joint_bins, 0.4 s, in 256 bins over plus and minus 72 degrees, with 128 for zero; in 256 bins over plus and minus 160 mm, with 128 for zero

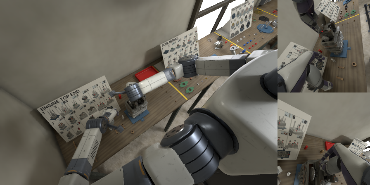R joints 55 -10 -87 78 20 -105 110, 479 133 230, 1 1 -100, 88 -48 0, 1, tips 14 35 124, 16 58 125, 7 45 63, -10 43 56, -22 42 51. L joints 19 72 -55 109 72 -29 -19, 417 296 170, 0 1 -100, -67 74 0, 81, tips 15 2 124, 24 -95 125, 6 -95 125, -10 -40 66, -22 -39 59. Torso joints 939. Base. Camera 88 344 950, 44 -31 -84, -58 -82 0

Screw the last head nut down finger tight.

128 128 128 129 128 128 128 29 126 116 130 126 139 130 128 128 130 128 127 129 128 128 128 128 128 128 128 127 128 129 217 128 128 128 128 128 128 128 128 128 128 128 128 128 128 128 128 128 128 128
